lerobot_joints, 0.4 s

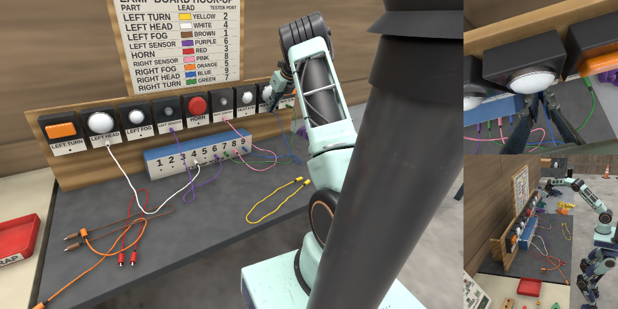R joints 7 46 -30 65 47 54 -55, 733 -224 199, 50 7 -86, 14 -99 0, 12. Torso joints 360. Base. Camera -158 268 558, 81 -28 -52, -33 -94 -1
{"j1.pos": 7.2, "j2.pos": 45.9, "j3.pos": -30.4, "j4.pos": 65.0, "j5.pos": 47.3, "j6.pos": 54.3, "j7.pos": -54.8, "grip.pos": 9, "t1.pos": 360.4, "forward.pos": 0.0, "left.pos": 0.0, "turn_left.pos": 0.0}

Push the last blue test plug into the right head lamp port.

{"j1.pos": 7.5, "j2.pos": 46.2, "j3.pos": -30.3, "j4.pos": 64.4, "j5.pos": 47.3, "j6.pos": 55.1, "j7.pos": -54.9, "grip.pos": 20, "t1.pos": 360.4, "forward.pos": 0.0, "left.pos": 0.0, "turn_left.pos": 0.0}
